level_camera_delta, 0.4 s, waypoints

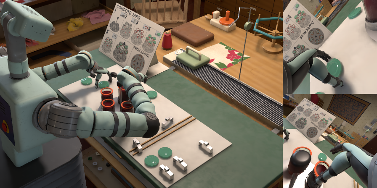R -35 1050 1467, -12 94 32, 64 -17 75, 81, tips 13 -10 103, 17 87 105, 3 89 105. L -210 1172 1670, 0 100 0, -77 0 -64, 72, tips 13 3 104, 18 -82 105, 4 -82 105. Base. Camera 1195, -1 60 80, 100 1 0

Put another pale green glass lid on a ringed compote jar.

R513499466500500500492t500507501i500495501m500495500 L501502500500500500476t500486500i500514500m500513500 B501499500
